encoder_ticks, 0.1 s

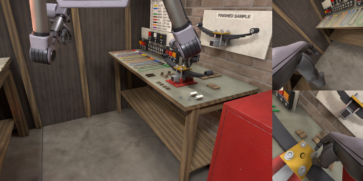R joints -4 27 92 -4 -67 60, 435 -512 989, 0 1 -100, 62 -79 -1, 13, tips 16 27 124, 22 66 125, 5 43 72, -11 41 64, -27 38 58. L joints 1 10 129 8 -92 6, 441 300 1143, 0 0 -100, -100 1 0, 38, tips 15 -10 115, 24 -82 117, 5 -43 74, -11 -40 66, -27 -38 59. Torso joints 758. Base. Camera -770 -140 1353, 91 -1 -41, -1 -100 -1
2004,2353,3095,2001,1287,2728,13,16,27,124,22,66,125,5,43,72,-11,41,64,-27,38,58,2057,2163,3519,2144,996,2117,38,15,-10,115,24,-82,117,5,-43,74,-11,-40,66,-27,-38,59,758,0,0,2048

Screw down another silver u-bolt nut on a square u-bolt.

1940,2466,3122,2265,1470,2396,12,15,27,124,22,66,125,5,43,73,-11,40,66,-27,38,60,2057,2162,3518,2142,996,2116,38,16,-10,115,24,-82,117,5,-43,74,-11,-40,66,-27,-38,59,758,0,0,2048
